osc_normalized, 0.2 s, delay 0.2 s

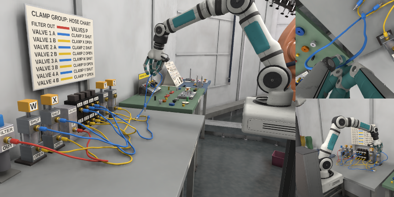R 679 -145 256, 27 -14 -95, 96 10 26, 16, tips 0 -10 149, -20 6 93, 17 23 147, -6 8 148, 12 4 124. Base. Camera 160 1069 393, 40 -89 -22, -91 -41 1

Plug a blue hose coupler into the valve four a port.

[-0.011, 0.013, 0.030, -0.002, -0.005, -0.010, 0.99, 0.000, 0.000, 0.000, 0.000, 0.000, 0.000, 0.000, 0.000, 0.000, 0.000, 0.000, 0.000, 0.000, 0.000, 0.000, 0.000, 0.000, 0.000]
